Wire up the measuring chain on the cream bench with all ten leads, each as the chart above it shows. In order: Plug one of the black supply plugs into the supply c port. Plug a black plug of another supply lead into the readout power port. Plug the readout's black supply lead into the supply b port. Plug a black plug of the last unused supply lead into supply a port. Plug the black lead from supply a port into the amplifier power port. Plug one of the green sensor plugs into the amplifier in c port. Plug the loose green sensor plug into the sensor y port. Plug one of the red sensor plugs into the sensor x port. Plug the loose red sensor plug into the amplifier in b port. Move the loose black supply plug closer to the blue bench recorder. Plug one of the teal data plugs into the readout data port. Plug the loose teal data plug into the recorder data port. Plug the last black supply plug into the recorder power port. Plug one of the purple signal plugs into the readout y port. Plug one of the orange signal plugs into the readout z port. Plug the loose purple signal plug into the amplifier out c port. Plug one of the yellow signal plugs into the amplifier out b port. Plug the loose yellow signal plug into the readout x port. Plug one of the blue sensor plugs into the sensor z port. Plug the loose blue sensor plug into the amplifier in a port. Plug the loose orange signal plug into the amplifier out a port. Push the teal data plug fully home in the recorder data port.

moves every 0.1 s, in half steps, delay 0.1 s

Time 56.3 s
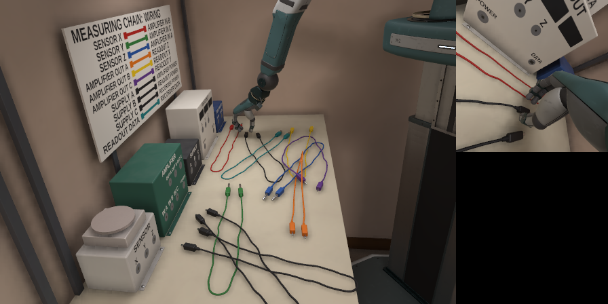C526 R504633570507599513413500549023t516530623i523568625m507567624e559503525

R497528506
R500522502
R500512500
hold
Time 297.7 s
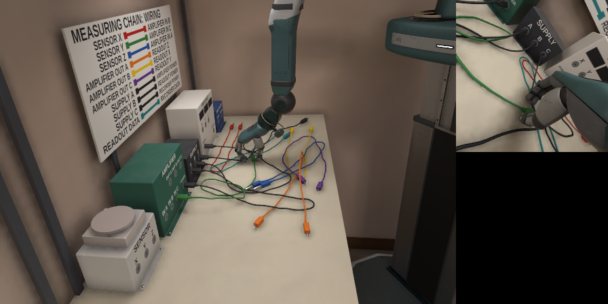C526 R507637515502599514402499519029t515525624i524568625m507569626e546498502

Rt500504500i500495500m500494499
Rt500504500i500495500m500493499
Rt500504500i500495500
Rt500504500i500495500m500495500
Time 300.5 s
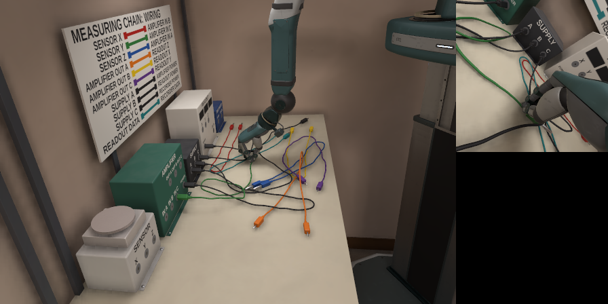C526 R507637515502599514402499519000t517541622i524547624m507552624e546497502

Rt502525488i495488494m498488494
Rt500507496i499502499m499501498
Rt498489501i500518501m501514501
Rt498484502m503515501
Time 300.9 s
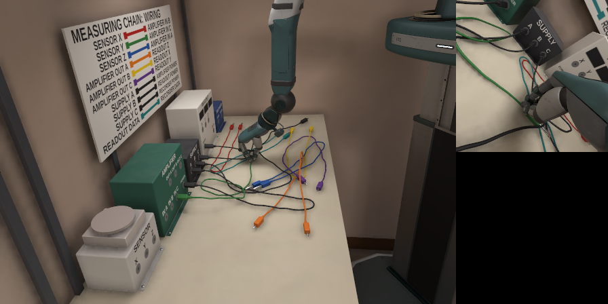C526 R507637515502599514402499519000t516541621i524552624m504556624e546497502

Rt499483503i500518501m503515502
Rm501507501
Rt500497501i499504500m501502501
Ri500501500
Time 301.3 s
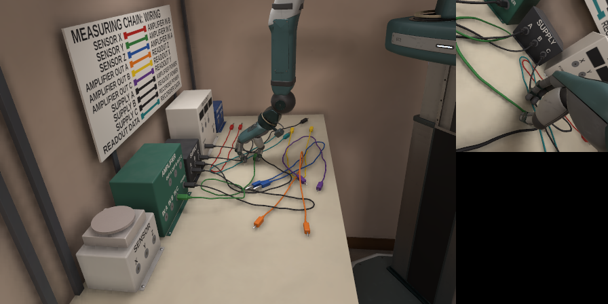C526 R507637515502599514402499519029t515525624i524569625m507569625e546497502

R503502516500504500500m500499500
R507502534500508500500t500505500i500498500m500497500
R506502532t500507500i500495500m500494500
hold
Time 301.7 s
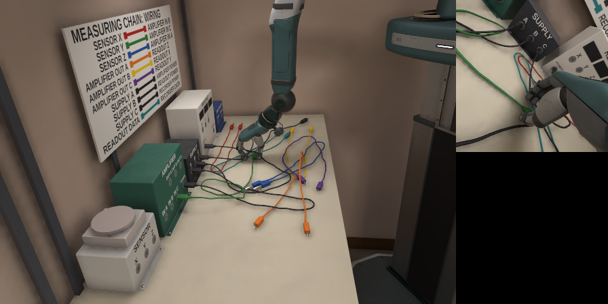C526 R508637520502599514403499523023t515528625i524566625m507566626e547498505

Rt500506500i500495500m500494500
Rt500506500i500495500m500494500
Rt500506499i500495500m500494499
Rt500506499i500495500m499493499
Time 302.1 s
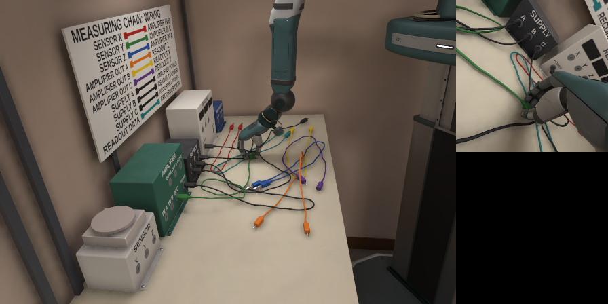C526 R508637521502599514403499523011t515534625i524561626m507560626e547498505

Ri499498500m499497499
Rt501520493i498491496m499490495
Rt503533485i497484493m499484491
Rt505538480i497481492m499481490
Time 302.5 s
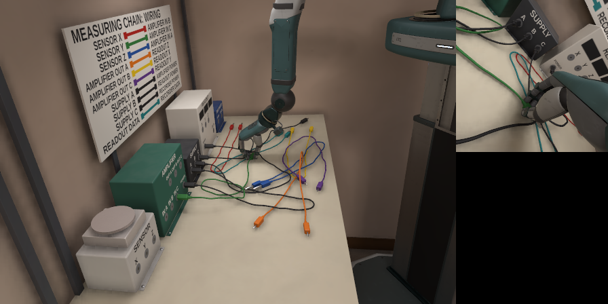C526 R508637521503599514403499523007t516536625i524559625m507558625e547498505

R502502501t504536482i497483493
Rt504537480i496482493m500481490
Rt504537480
hold
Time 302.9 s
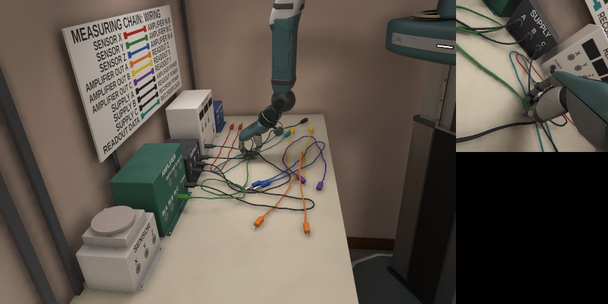C526 R508637521503599514403499523006t516537624i524559625m504557625e547498505

hold
R500500500500500500500
hold
hold
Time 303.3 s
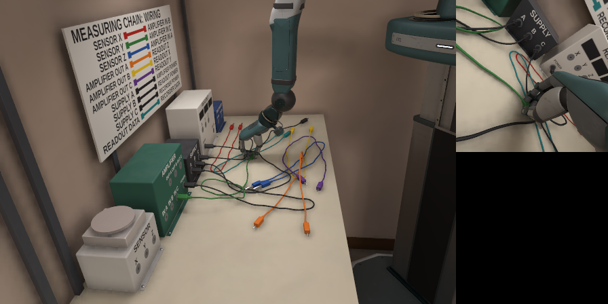C526 R508637521502599514403499523006t517537624i524559626m505557626e547498505

hold
Ri496481492
Rt502532484i497484493m500484491
Rt500514494i499494497m500495496
Rt498495499i500505499m500506499
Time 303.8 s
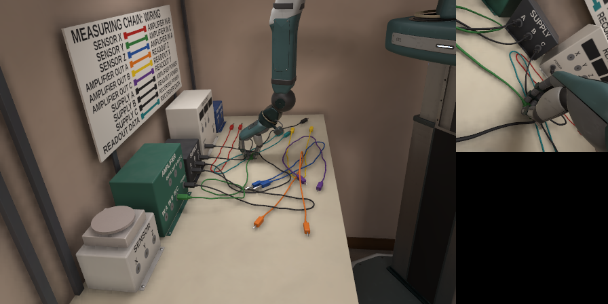C526 R508637521503599514403499523007t517537624i525559625m508558625e547498505

Rt498489500i500508500m499509500
Rt498488501i500508501m500509501
Rt499492501i500505501
Rt500498500
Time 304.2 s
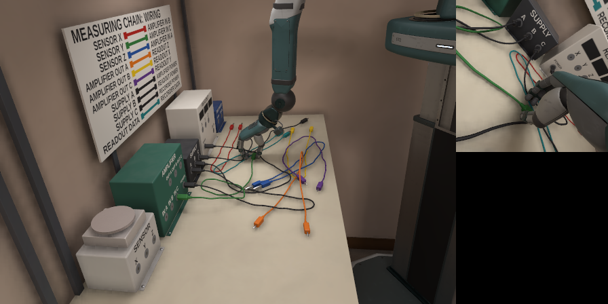C526 R508637521503599514403499523027t515526625i524567625m507567625e547498505

hold
R501502504
R502502513500504500500t500502500i499499500m499500500
R504504514t500505500i500495500m500495500
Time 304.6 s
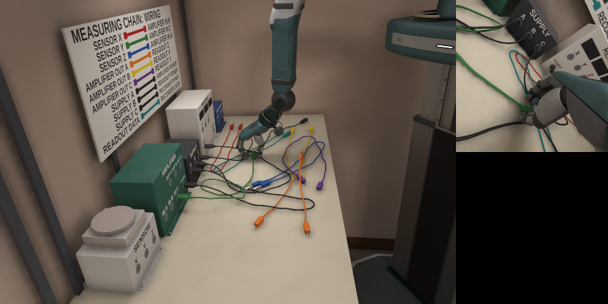C526 R508637522503599514403499524026t515526624i524568626m506568625e548498506

Ri500494500
Rt500504500i500494500m500495500
Rt500504500i500494500m500494500
Rt500504500i500494500
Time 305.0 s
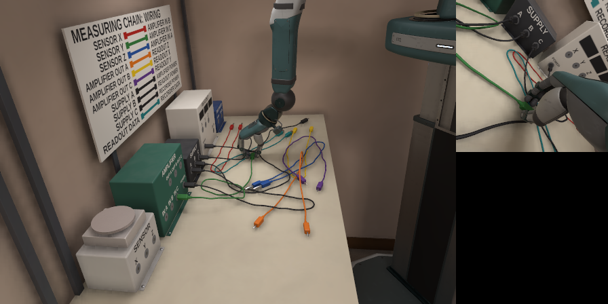C526 R508637523502599514403499525015t515532624i524561626m506562626e548498506

Rt500504500i500493500m500494500
Rt500499500m500494500
Rt500508498i499494498m499495498
Rt502525491i497487495m499488494
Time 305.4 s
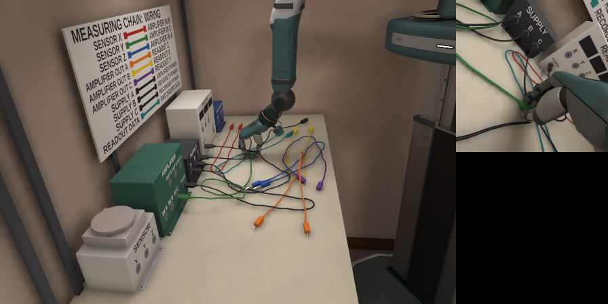C526 R508637523502599514403499525011t515531625i524556626m507558626e548498506

Rt504537483i496482491m498483490
Rt505539481i496480491m499482490
Rm501482490
hold
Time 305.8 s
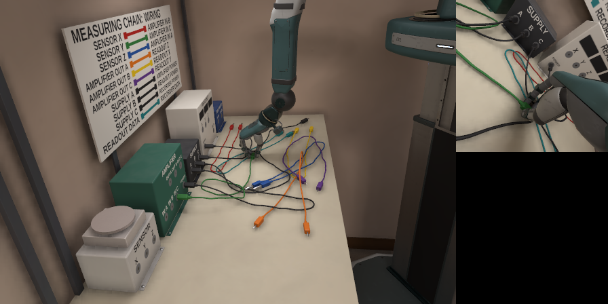C526 R508637523503599514403499525007t515534624i516557626m501555624e548498506

Rt505538481m504485492
hold
hold
R496502492500498500500
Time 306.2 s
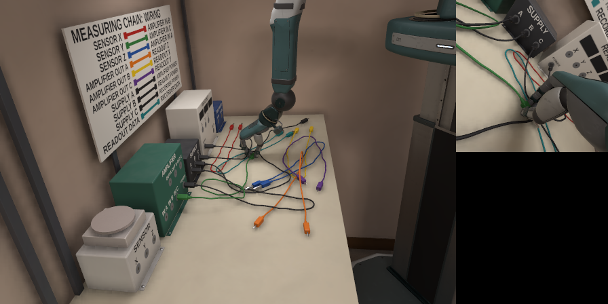C526 R508637523503599514403499525006t517535624i516558626m501554624e548498506

R491502482500496500500
R486502472500494500500
R484500467500492500500
R481500462500490500500
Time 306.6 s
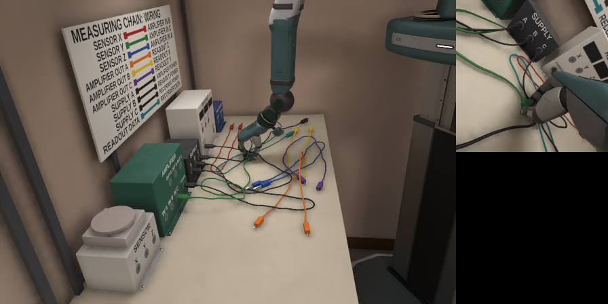C526 R506637518502599514402499520005t519536624i516559626m501553624e546498503

R478500459500490500500
R480500461500490500500
R481498464500492500500
R485498469500492500500
